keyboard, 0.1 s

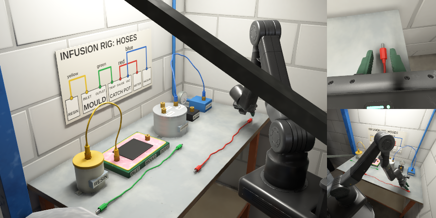R 458 721 1573, 42 71 56, 80 0 -60, 35. Base. Camera 782, 0 40 92, 100 1 0

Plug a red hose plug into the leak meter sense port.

> d1 f2
